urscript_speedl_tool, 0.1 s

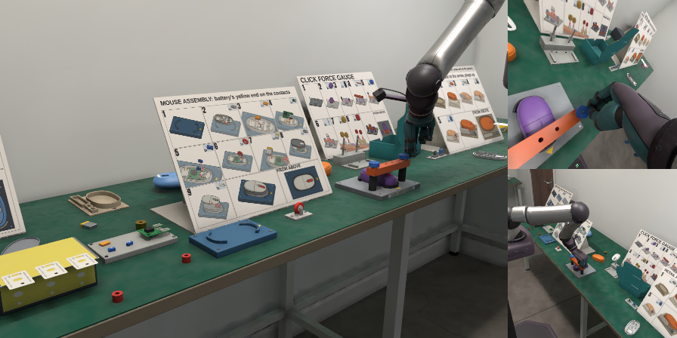R 425 298 1246, 3 100 0, 30 -1 95, 0, tips 16 52 118, 23 56 125, 5 43 117, -10 42 56, -22 41 51. Base. Camera 1187, 0 27 96, 100 -1 0

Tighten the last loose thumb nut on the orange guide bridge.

speedl(in_tool([0.000, 0.000, 0.000, 0.00, 0.00, 0.00]), a=5)
rq_move(167)
set_thumb([0.002, -0.120, 0.010])
set_index([0.000, 0.091, 0.008])
set_middle([0.011, 0.090, 0.007])
set_ring([0.000, 0.000, 0.000])
set_little([-0.001, -0.012, 0.042])
set_base([0.000, 0.000, 0.00])
